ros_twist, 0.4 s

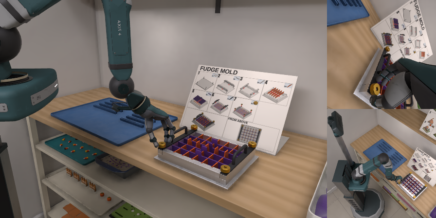R 486 96 920, 20 -26 -95, 80 59 1, 34, tips 15 22 124, 24 71 125, 6 71 125. Base. Camera 437 -696 1309, 6 94 -33, 100 -7 0

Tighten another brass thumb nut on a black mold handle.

twist: {linear: {x: 0.002, y: 0.001, z: 0.062}, angular: {x: 0.00, y: 0.00, z: 0.00}}
gripper: {position: 0.034}
thumb: {thumb_x: 0.000, thumb_y: 0.000, thumb_z: 0.000}
index: {index_x: -0.003, index_y: 0.003, index_z: 0.000}
middle: {middle_x: 0.000, middle_y: 0.000, middle_z: 0.000}
cmd_vel: {linear: {x: 0.000, y: 0.000}, angular: {z: 0.000}}
